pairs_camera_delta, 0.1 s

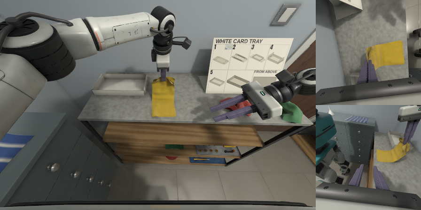R 228 35 430, -79 39 47, 3 -75 67, 36. L 29 -139 557, 6 42 90, -2 91 -42, 2. Base. Head 0 49. Camera 1354, 0 -66 -75

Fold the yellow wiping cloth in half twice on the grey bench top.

R: position x=+0 y=+0 z=+0 | L: position x=-1 y=+12 z=-1 rotation rx=-3.4 ry=+0.0 rz=+0.0 grip=-2 | head pan=+0.2 tilt=-0.1
